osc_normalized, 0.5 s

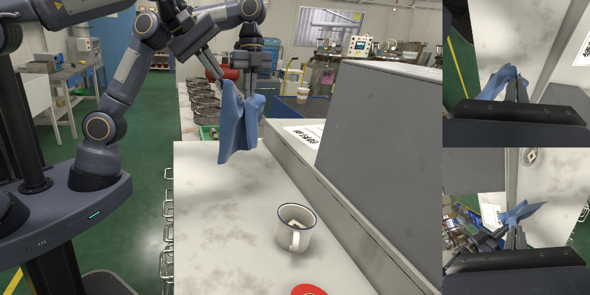R 428 295 357, 37 52 -77, -44 -64 -63, 2. L 453 429 283, 16 -14 -98, 65 76 0, 3. Camera 790 -213 456, -50 75 -43, 82 57 6

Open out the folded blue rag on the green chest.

[-0.066, 0.039, 0.041, 0.019, -0.003, 0.003, 0.98, -0.118, 0.033, -0.020, -0.031, 0.039, -0.029, 0.90]
